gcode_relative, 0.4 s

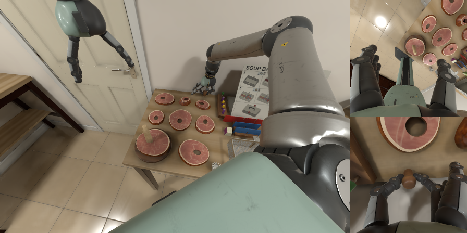R 619 -526 37, 12 -8 -99, 59 81 0, 15, tips 0 -17 144, 23 89 140, 0 16 146, -23 86 141. L 520 -1 395, 0 0 -100, 0 -100 0, 126, tips 0 76 145, 23 -74 147, 0 -74 147, -23 -74 147. Base. Camera 124 -37 570, 57 -29 -77, -45 -89 0

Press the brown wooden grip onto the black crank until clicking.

T1 G91 G1 X1.1 Y-0.4 Z46.8 A0.0 B0.0 C0.0 S0.4
T1 M100 (index) 0.0 -3.6 2.2
T1 M100 (ring) 0.0 -2.8 1.0
